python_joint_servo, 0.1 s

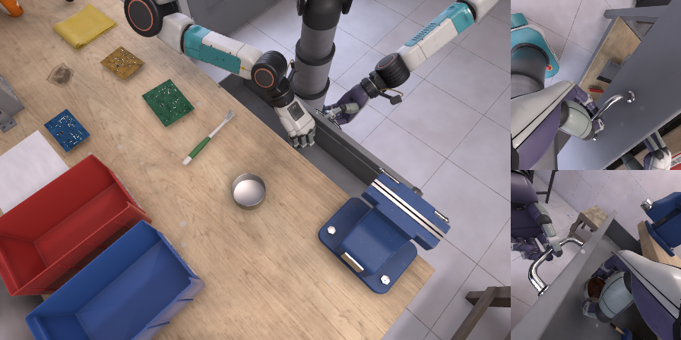R joints 11 45 -65 122 10 -51 29, 283 -55 59, 0 -1 -100, 71 71 0, 42, tips 16 16 122, 21 72 123, 4 74 123, -13 66 119, -27 69 107. L joints -15 45 -52 108 61 -7 127, 225 27 49, 42 -90 8, -7 6 100, 0, tips 15 -40 122, 20 -51 118, 3 -55 117, -12 -52 113, -20 -41 99. Torso joints 495. Camera 711 -132 782, -40 -6 -91, -3 100 -5
right.servo_j([0.198, 0.793, -1.128, 2.136, 0.179, -0.885, 0.504])
right.gripper.move(0.042)
right.move_thumb(0.016, 0.016, 0.122)
right.move_index(0.021, 0.072, 0.123)
right.move_middle(0.004, 0.074, 0.123)
right.move_ring(-0.013, 0.066, 0.119)
right.move_little(-0.027, 0.069, 0.107)
left.servo_j([-0.256, 0.788, -0.907, 1.884, 1.057, -0.124, 2.219])
left.gripper.move(0.000)
left.move_thumb(0.015, -0.040, 0.122)
left.move_index(0.020, -0.051, 0.118)
left.move_middle(0.003, -0.055, 0.117)
left.move_ring(-0.012, -0.052, 0.113)
left.move_little(-0.020, -0.041, 0.099)
torso.move(0.495)

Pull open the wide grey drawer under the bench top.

right.servo_j([0.181, 0.774, -1.132, 2.075, 0.156, -0.835, 0.500])
right.gripper.move(0.028)
right.move_thumb(0.018, 0.046, 0.114)
right.move_index(0.020, 0.056, 0.120)
right.move_middle(0.005, 0.062, 0.120)
right.move_ring(-0.013, 0.064, 0.119)
left.servo_j([-0.263, 0.789, -0.901, 1.892, 1.056, -0.125, 2.223])
left.move_thumb(0.015, -0.048, 0.119)
left.move_index(0.020, -0.042, 0.114)
left.move_middle(0.004, -0.046, 0.112)
left.move_ring(-0.012, -0.050, 0.113)
left.move_little(-0.021, -0.042, 0.100)
